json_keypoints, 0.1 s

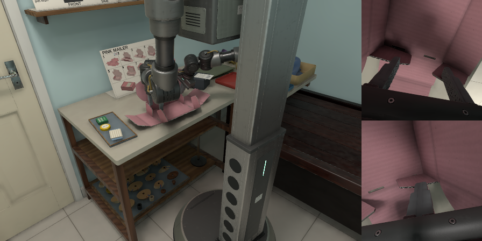R 489 -98 77, 43 2 -90, 90 6 43, 0. L 429 116 79, 1 1 -100, -99 -12 -1, 76. Base. Camera -575 685 676, 69 -50 -52, -60 -80 -3
{"right": {"points": [437.8, -100.8, 185.4, 480.4, -98.8, 72.8, 498.4, -97.6, 81.4]}, "left": {"points": [428.7, 114.8, 198.9, 381.8, 109.8, 78.6, 477.0, 121.3, 79.2]}, "base": [0.0, 0.0, 0.000]}

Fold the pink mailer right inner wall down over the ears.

{"right": {"points": [436.4, -101.1, 180.9, 478.3, -99.2, 68.0, 496.4, -98.0, 76.5]}, "left": {"points": [418.6, 115.6, 222.8, 371.6, 111.5, 102.5, 467.0, 121.4, 103.1]}}
